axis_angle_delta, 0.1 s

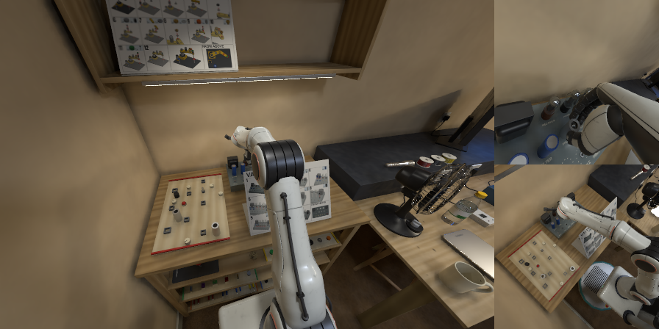R 797 -121 940, 9 0 -100, 58 -81 5, 23, tips 22 44 176, 34 88 178, 9 87 177, -15 61 80, -31 59 72. Base. Camera 26 133 1545, 77 -21 -61, -27 -96 0

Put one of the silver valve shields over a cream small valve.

position: -0.2 0.0 -0.2; rotation: -0.02 0.40 -0.92 0.4; gripper: 0.8; thumb: 0.6 3.1 -1.1; index: -0.4 -1.9 -0.7; middle: -0.1 -1.2 -0.5; ring: 0.0 0.0 0.0; little: 0.1 0.0 0.0
base: 0.0 0.0 0.0
